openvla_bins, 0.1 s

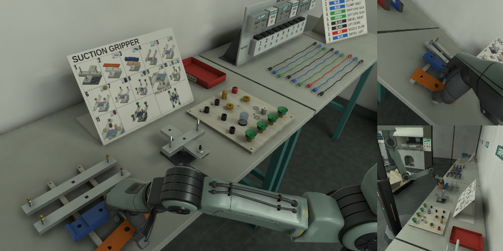R -151 240 717, -12 74 66, -82 -45 36, 31, tips 19 21 149, 20 91 150, 8 53 89, -13 48 79. Base. Camera 669, 6 -78 -62

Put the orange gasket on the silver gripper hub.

128 129 129 127 127 128 70 128 128 128 128 128 128 128 128 128 128 128 128 128 128 128
